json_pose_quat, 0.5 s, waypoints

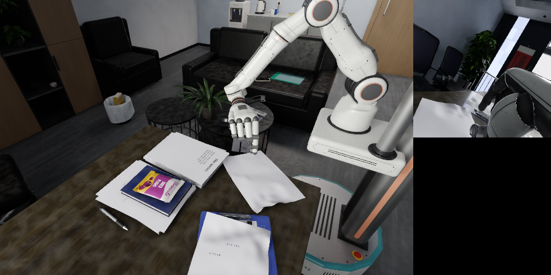R 360 372 873, -41 44 -80, -39 70 59, 17, tips 21 39 176, 22 93 178, 8 62 106, -14 57 94, -30 55 85. Camera 173 1021 1416, 42 -68 -60, -86 -51 -1
{"arm": {"position": [0.360, 0.372, 0.873], "rotation": [0.143, 0.259, -0.912, -0.284], "gripper": 0.017, "thumb": [0.021, 0.039, 0.176], "index": [0.022, 0.093, 0.178], "middle": [0.008, 0.062, 0.106], "ring": [-0.014, 0.057, 0.094], "little": [-0.030, 0.055, 0.085]}}

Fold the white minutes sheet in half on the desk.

{"arm": {"position": [0.418, 0.305, 0.855], "rotation": [0.151, 0.323, -0.837, -0.415], "index": [0.022, 0.094, 0.178]}}
